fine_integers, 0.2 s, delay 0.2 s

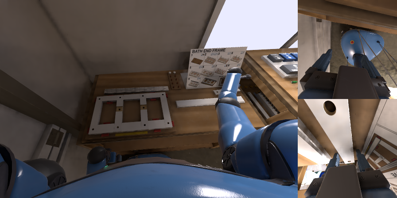R 592 -703 835, 5 -50 -87, 99 10 0, 54. L 174 219 744, 0 0 -100, 0 -100 0, 94. Base. Head -4 56. Camera 101 -5 1502, 56 -4 -83, -7 -100 0
59172,-70290,83531,18146,20173,-4884,5445,17393,21936,74414,31403,41,22,9400,0,0,0,-730,9779

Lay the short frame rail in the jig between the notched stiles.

59219,-70372,83187,18147,20174,-4885,0,17391,21938,74395,31401,41,24,9400,-10,10,-1,-739,9779
